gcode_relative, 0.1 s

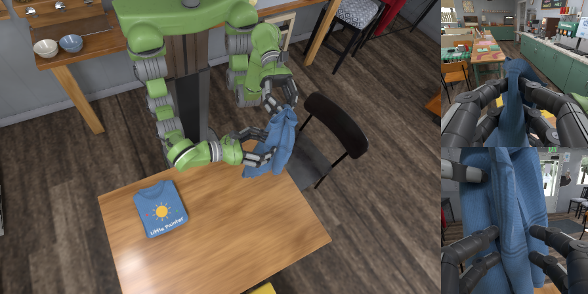R 613 5 563, 21 97 -9, 98 -21 2, 34, tips 18 -25 147, 18 25 146, -18 25 146, -18 -26 146. L 580 50 662, 93 -29 -21, -29 -96 0, 0, tips 19 8 148, 18 -8 148, -18 -8 148, -18 8 148. Base. Camera 881 -328 1205, -43 27 -86, 43 90 6

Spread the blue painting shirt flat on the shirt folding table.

T1 G91 G1 X0.0 Y0.0 Z0.0 A0.0 B0.0 C0.0 S34.8
